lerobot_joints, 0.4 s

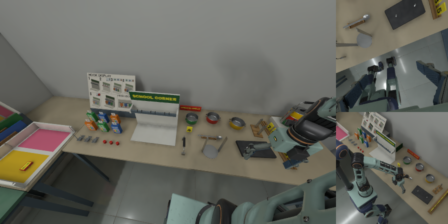R joints 12 -1 -23 129 -1 52 -34, 296 -187 264, 0 0 -100, 0 -100 0, 138. Torso joints 398. Base. Camera 1 155 740, 70 19 -69, 25 -97 0
{"j1.pos": 12.0, "j2.pos": -1.0, "j3.pos": -22.7, "j4.pos": 129.1, "j5.pos": -0.6, "j6.pos": 51.9, "j7.pos": -34.3, "grip.pos": 100, "t1.pos": 398.5, "forward.pos": 0.0, "left.pos": 0.0, "turn_left.pos": 0.0}

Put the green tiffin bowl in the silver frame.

{"j1.pos": 12.1, "j2.pos": -1.1, "j3.pos": -22.7, "j4.pos": 129.2, "j5.pos": -0.5, "j6.pos": 51.8, "j7.pos": -34.5, "grip.pos": 100, "t1.pos": 398.5, "forward.pos": 40.8, "left.pos": -41.7, "turn_left.pos": 4.8}
